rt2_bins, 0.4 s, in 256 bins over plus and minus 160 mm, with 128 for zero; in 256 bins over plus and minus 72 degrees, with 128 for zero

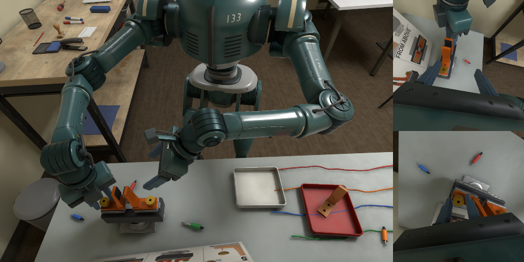R 614 -192 939, 0 0 -100, -78 63 0, 31. L 535 -65 1020, 19 -68 -71, -96 -27 0, 80. Base. Camera 780 153 1502, -61 -22 -76, -27 96 -7

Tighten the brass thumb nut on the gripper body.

0 128 128 129 128 128 169 184 128 128 128 128 128 128 70 128 128 128
